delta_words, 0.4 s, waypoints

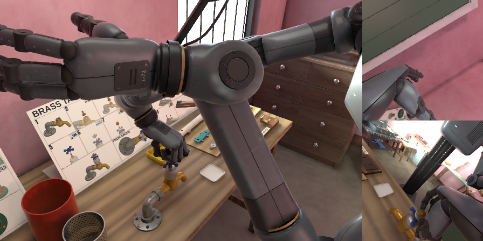R -28 553 633, 0 100 -1, 92 0 -38, 8, tips 17 26 107, 25 59 109, 6 44 75, -13 40 67. L -158 96 329, -86 -17 49, 49 2 87, 96, tips 17 13 122, 29 -106 123, 6 -107 125, -18 -107 121. Base. Camera 721, 0 55 84, 100 0 0

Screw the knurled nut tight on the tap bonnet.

R up 1 away 1 tipaway 0 close 8t501511497i499492495m500500497r500500497 L right 1 away 2 tipaway 0 B500500500
